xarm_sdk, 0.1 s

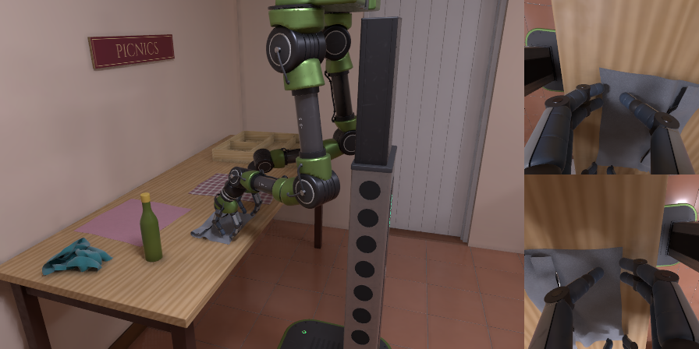R 380 -98 30, 0 0 -100, -100 0 0, 21, tips 0 -19 146, 12 19 146, -12 19 147. L 383 97 28, 0 0 -100, 100 0 0, 21, tips 0 20 145, 12 -19 147, -12 -19 147. Base. Camera -222 1261 726, 35 -87 -34, -93 -36 -3
right.set_servo_cartesian([380.0, -98.1, 30.1, -179.9, 0.2, -89.8])
right.set_gripper_position(141)
right.move_thumb(0.0, -19.4, 145.5)
right.move_index(11.5, 18.6, 146.3)
right.move_middle(-11.5, 18.7, 146.5)
left.set_servo_cartesian([383.2, 97.4, 28.5, 179.9, 0.0, 90.2])
left.set_gripper_position(144)
left.move_thumb(0.0, 19.8, 145.4)
left.move_index(11.5, -18.8, 146.9)
left.move_middle(-11.5, -18.6, 146.6)
base.move(0.0, 0.0, 0.0)

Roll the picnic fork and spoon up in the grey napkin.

right.set_servo_cartesian([378.9, -98.8, 19.7, -179.9, 0.2, -89.8])
right.set_gripper_position(142)
right.move_thumb(0.0, -19.5, 145.5)
right.move_index(11.5, 18.8, 146.2)
right.move_middle(-11.5, 18.8, 146.5)
left.set_servo_cartesian([382.6, 98.0, 18.5, 179.8, 0.1, 90.2])
left.set_gripper_position(147)
left.move_thumb(0.0, 20.2, 145.4)
left.move_index(11.5, -18.9, 146.9)
left.move_middle(-11.5, -18.7, 146.5)
base.move(-0.1, 0.0, 0.0)
